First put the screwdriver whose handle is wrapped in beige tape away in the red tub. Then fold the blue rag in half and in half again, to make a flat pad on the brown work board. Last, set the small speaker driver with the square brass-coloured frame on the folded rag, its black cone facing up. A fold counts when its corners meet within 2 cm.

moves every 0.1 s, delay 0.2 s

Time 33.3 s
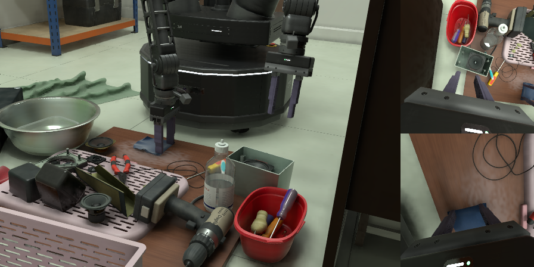C523 R478650567500600500461500408071e462505600 L556599514490598482411500546040e570466578

hold
R497493502499499500490
R493486504499498499490
R488488505500498499490
R485494507
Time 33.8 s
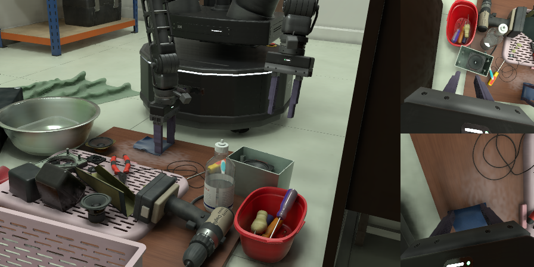C523 R478649568499600500461499408072e462504600 L556599514490598482411500546040e570466578

R484498507
R486501507500500500495
R489506505
R492509503
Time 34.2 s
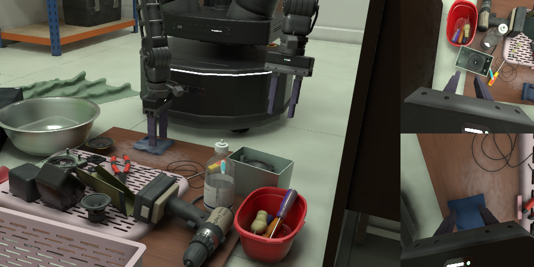C523 R471646571500600500463500407062e457500601 L556599514490598482411500546040e570466578

R496511502
R499511501
R500507500
hold
